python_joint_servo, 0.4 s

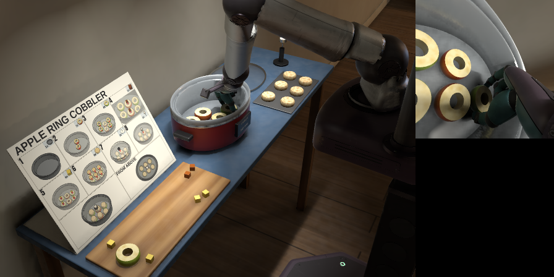R joints -35 66 -40 108 10 -5 33, 528 -74 56, -13 -25 -96, 89 -45 -1, 35, tips 15 12 125, 15 78 125, 6 45 63, -11 43 56, -22 42 51. Torso joints 780. Base. Camera -172 1027 890, 47 -66 -59, -82 -57 -2
arm.servo_j([-0.617, 1.147, -0.694, 1.894, 0.179, -0.081, 0.575])
arm.gripper.move(0.035)
arm.move_thumb(0.015, 0.012, 0.125)
arm.move_index(0.015, 0.078, 0.125)
arm.move_middle(0.006, 0.045, 0.063)
arm.move_ring(-0.011, 0.043, 0.056)
arm.move_little(-0.022, 0.042, 0.051)
torso.move(0.780)
base.move(0.000, 0.000, 0.000)

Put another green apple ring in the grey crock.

arm.servo_j([-0.615, 1.153, -0.692, 1.890, 0.181, -0.083, 0.575])
arm.gripper.move(0.020)
arm.move_thumb(0.015, 0.024, 0.124)
arm.move_index(0.016, 0.067, 0.125)
arm.move_little(-0.021, 0.042, 0.051)
